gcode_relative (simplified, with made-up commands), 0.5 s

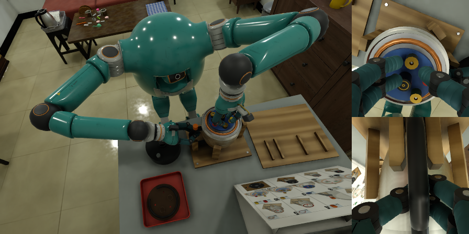R 430 36 130, 1 84 -54, -100 1 0, 0, tips 0 3 144, 12 11 147, -12 4 145. L 458 137 249, -3 6 -100, 30 -95 -6, 17, tips 0 18 145, 12 -16 147, -12 -16 146. Base. Camera 745 -34 784, -54 1 -84, 19 97 -11

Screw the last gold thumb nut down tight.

T2 G91 G1 X-0.2 Y-2.5 Z-31.4 A0.2 B-0.4 C-0.3 S17.2
